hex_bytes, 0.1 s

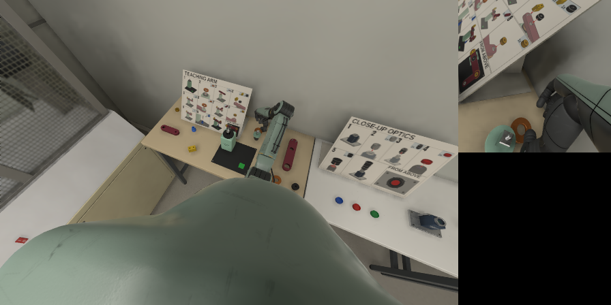R 187 729 615, -2 100 -1, -29 0 96, 32, tips 21 21 132, 21 92 133, 8 52 90, -13 48 80. Base. Head 16 60. Camera 785, 0 87 50, 100 0 0

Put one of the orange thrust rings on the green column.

7ED7F38088058A97B1B94800800800800800800800800800800800800800800800800800
